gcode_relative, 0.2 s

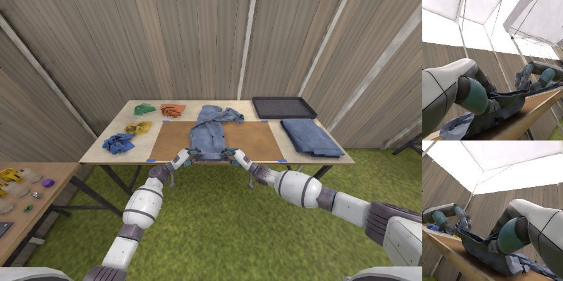R 651 -73 878, 47 77 -43, 36 28 89, 1, tips 15 44 154, 26 65 155, 6 67 156. L 656 69 877, 47 -77 -43, -37 28 -89, 1, tips 21 -44 154, 31 -66 155, 5 -65 155. Base. Head 0 45. Camera 116 0 1546, 71 0 -71, 0 -100 0

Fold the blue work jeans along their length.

T1 G91 G1 X14.4 Y-0.4 Z29.6 A0.0 B4.3 C-0.4 S0.0
T2 G91 G1 X13.0 Y0.4 Z30.7 A0.0 B4.0 C-0.1 S0.0
